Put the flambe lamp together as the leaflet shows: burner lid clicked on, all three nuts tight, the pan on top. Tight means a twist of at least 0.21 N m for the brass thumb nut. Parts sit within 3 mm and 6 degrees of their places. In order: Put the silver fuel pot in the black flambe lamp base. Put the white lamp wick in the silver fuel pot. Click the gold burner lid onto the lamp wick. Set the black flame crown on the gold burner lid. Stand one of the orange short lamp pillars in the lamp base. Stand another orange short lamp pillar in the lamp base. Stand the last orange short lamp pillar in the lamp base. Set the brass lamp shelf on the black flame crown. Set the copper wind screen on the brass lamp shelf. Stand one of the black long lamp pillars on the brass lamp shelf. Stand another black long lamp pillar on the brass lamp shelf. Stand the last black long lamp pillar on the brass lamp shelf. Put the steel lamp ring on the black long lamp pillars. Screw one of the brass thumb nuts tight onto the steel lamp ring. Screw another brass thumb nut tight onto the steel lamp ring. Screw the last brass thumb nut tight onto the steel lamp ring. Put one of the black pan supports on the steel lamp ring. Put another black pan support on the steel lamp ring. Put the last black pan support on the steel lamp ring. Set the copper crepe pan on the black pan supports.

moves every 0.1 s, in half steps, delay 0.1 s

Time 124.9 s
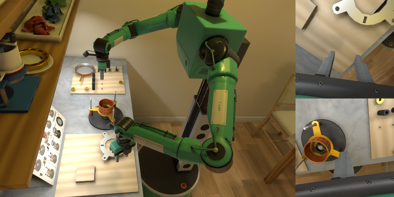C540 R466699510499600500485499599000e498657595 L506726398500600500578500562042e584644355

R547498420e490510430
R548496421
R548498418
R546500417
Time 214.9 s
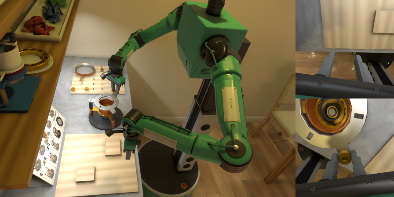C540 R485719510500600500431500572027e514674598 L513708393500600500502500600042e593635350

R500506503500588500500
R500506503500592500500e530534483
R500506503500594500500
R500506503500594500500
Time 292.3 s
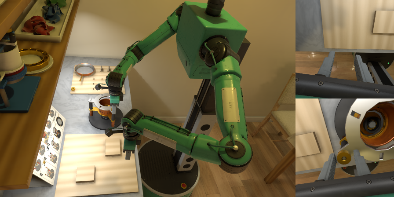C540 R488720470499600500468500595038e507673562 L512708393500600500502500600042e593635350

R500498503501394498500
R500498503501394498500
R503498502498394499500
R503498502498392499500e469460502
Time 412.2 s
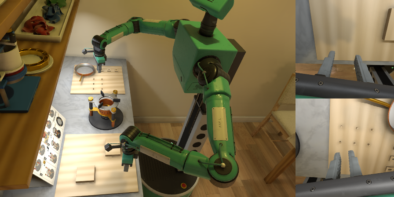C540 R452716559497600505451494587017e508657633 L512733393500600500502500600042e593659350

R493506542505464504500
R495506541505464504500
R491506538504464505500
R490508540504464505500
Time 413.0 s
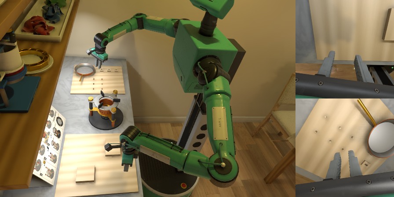C540 R447720576487599507413485547017e516653643 L512733393500600500502500600042e593659350

R491506538502464507500
R490506540501464506500
R490506540501464508500
R492508541501464508500
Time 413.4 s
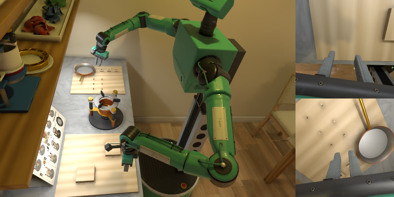C540 R445721584480598504404480521017e522651648 L512733393500600500502500600042e593659350

R492508541500464507500
R490506540500464507500
R490506540500466507500
R490508540500466507500
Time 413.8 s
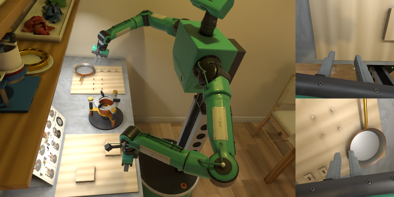C540 R443723593475597498403475494017e528649652 L512733393500600500502500600042e593659350

R490506540498464509500
R492506541498464509500
R490506540497464508500
R489506542498464506500
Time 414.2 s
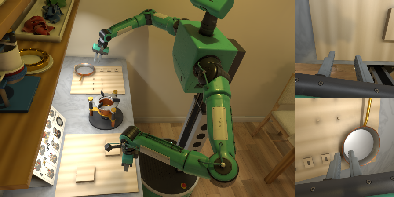C540 R440725602471595490410469469017e533648656 L512733393500600500502500600042e593659350

R491506543498464506500
R491508546497464508500
R491508546495464506500
R491512546495464506500
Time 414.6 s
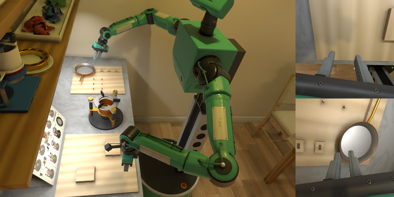C540 R437727612471593479423464447017e536647657 L512733393500600500502500600042e593659350

R491520543496466505500
R485534534498478503500e481514489
R483544520
R484540505499498502500
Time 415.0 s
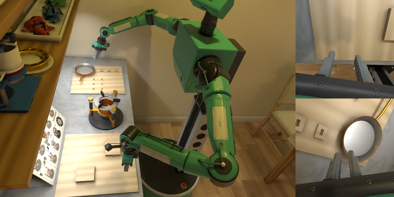C540 R434735620473592471436460434017e533650656 L512733393500600499502501600042e593659350

R489534494
R493528492
R495522494
R496516495
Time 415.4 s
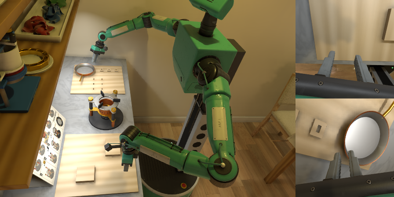C540 R431741619473592470437460434017e530654653 L512733393500600499502501600042e593659350

R498510496
R502504497
hold
hold
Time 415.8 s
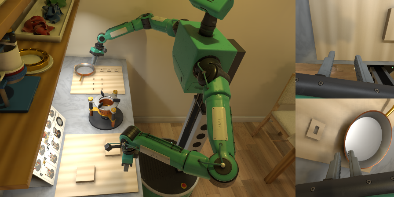C540 R431744619473592470437460434017e529655652 L512733393500600499502501600042e593659350

hold
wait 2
R501498498
R502498497
R502498497
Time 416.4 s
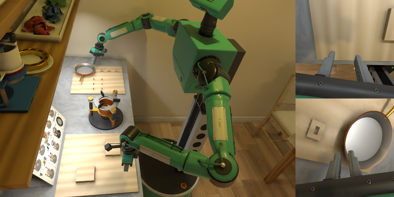C540 R431744618473592470437460434017e529655652 L512733393500600500502500600042e593659350

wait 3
R501500498
R500504497
R500506497502500501500
R498508496
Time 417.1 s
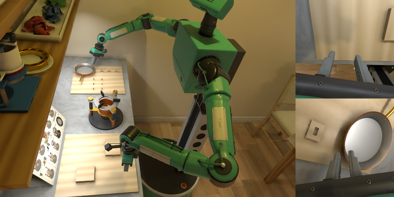C540 R431745618473592471437460433017e529656652 L512733393500600500502500600042e593659350

R496512495
R496514495
R496512495
R496512495
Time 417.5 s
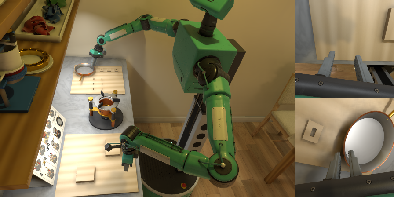C540 R430748617473592471437460433017e527658650 L512733393500600500502500600042e593659350

R498512496
R500510497
R500506497
R500504497
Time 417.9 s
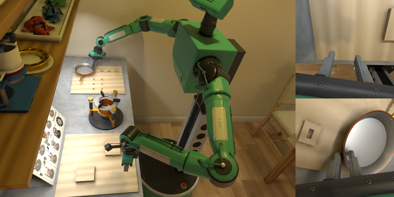C540 R429750616473592471437460433017e526659649 L512733393500600500502500600042e593659350

R501502496
R501500498
hold
hold
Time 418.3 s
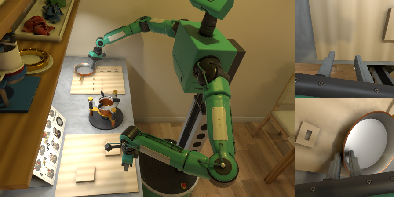C540 R428751616473592471437460433017e526660648 L512733393500600500502500600042e593659350

R503498500500500500483
hold
hold
hold
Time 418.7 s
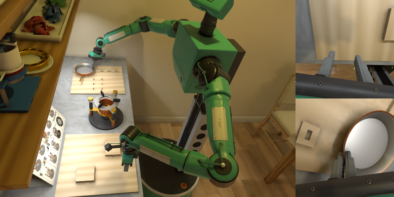C540 R428751616473592471437461433005e526660648 L512733393500600500502500600042e593659350

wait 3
R501494498
R503488500
R503484500
R503478500
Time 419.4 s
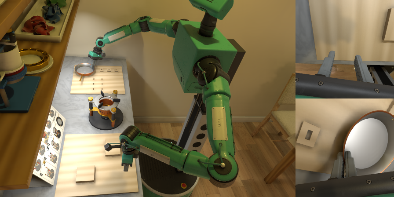C540 R429750616473592472437461433005e526659649 L512733393500600499502501600042e593659350

R501478498
R501476498498500503500
R501480498
R500484500
